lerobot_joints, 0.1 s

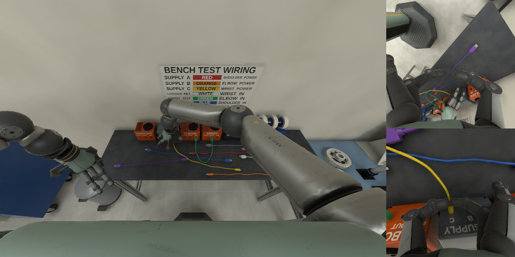R joints 76 -12 -100 52 -69 -14 64, 564 127 37, 16 5 -99, 1 100 5, 0, tips 0 -11 129, 23 84 142, 0 6 131, -23 91 139. L joints 97 93 -104 129 -77 1 -19, 345 395 161, 6 -17 -98, 82 57 -5, 15, tips 0 17 129, 23 -103 129, 0 -16 131, -23 -102 129. Torso joints 846. Base. Head 0 51. Camera 128 4 707, 63 0 -78, 0 -100 0
{"right_j1.pos": 75.8, "right_j2.pos": -11.7, "right_j3.pos": -99.5, "right_j4.pos": 52.3, "right_j5.pos": -69.4, "right_j6.pos": -13.9, "right_j7.pos": 63.6, "right_grip.pos": 0, "right_thumb_x.pos": 0.0, "right_thumb_y.pos": -10.9, "right_thumb_z.pos": 129.0, "right_index_x.pos": 23.0, "right_index_y.pos": 84.0, "right_index_z.pos": 142.1, "right_middle_x.pos": 0.0, "right_middle_y.pos": 6.5, "right_middle_z.pos": 131.1, "right_ring_x.pos": -23.0, "right_ring_y.pos": 90.7, "right_ring_z.pos": 138.7, "left_j1.pos": 96.9, "left_j2.pos": 93.3, "left_j3.pos": -103.5, "left_j4.pos": 129.5, "left_j5.pos": -76.7, "left_j6.pos": 1.4, "left_j7.pos": -19.1, "left_grip.pos": 12, "left_thumb_x.pos": 0.0, "left_thumb_y.pos": 17.0, "left_thumb_z.pos": 129.2, "left_index_x.pos": 23.0, "left_index_y.pos": -102.7, "left_index_z.pos": 128.8, "left_middle_x.pos": 0.0, "left_middle_y.pos": -15.7, "left_middle_z.pos": 130.6, "left_ring_x.pos": -23.0, "left_ring_y.pos": -102.3, "left_ring_z.pos": 129.2, "t1.pos": 846.2, "forward.pos": 0.0, "left.pos": 0.0, "turn_left.pos": 0.0, "pan.pos": 0.1, "tilt.pos": 51.0}

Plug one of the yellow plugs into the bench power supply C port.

{"right_j1.pos": 75.8, "right_j2.pos": -11.8, "right_j3.pos": -99.8, "right_j4.pos": 51.8, "right_j5.pos": -68.5, "right_j6.pos": -15.4, "right_j7.pos": 64.5, "right_grip.pos": 0, "right_thumb_x.pos": 0.0, "right_thumb_y.pos": -0.9, "right_thumb_z.pos": 123.0, "right_index_x.pos": 23.0, "right_index_y.pos": 79.9, "right_index_z.pos": 143.6, "right_middle_x.pos": 0.0, "right_middle_y.pos": -8.3, "right_middle_z.pos": 121.0, "right_ring_x.pos": -23.0, "right_ring_y.pos": 85.7, "right_ring_z.pos": 141.7, "left_j1.pos": 96.8, "left_j2.pos": 93.0, "left_j3.pos": -103.6, "left_j4.pos": 129.1, "left_j5.pos": -76.6, "left_j6.pos": 1.4, "left_j7.pos": -19.2, "left_grip.pos": 12, "left_thumb_x.pos": 0.0, "left_thumb_y.pos": 16.9, "left_thumb_z.pos": 129.3, "left_index_x.pos": 23.0, "left_index_y.pos": -102.2, "left_index_z.pos": 128.9, "left_middle_x.pos": 0.0, "left_middle_y.pos": -16.0, "left_middle_z.pos": 130.6, "left_ring_x.pos": -23.0, "left_ring_y.pos": -102.5, "left_ring_z.pos": 129.0, "t1.pos": 846.3, "forward.pos": 0.1, "left.pos": 0.0, "turn_left.pos": 0.0, "pan.pos": 0.2, "tilt.pos": 50.9}
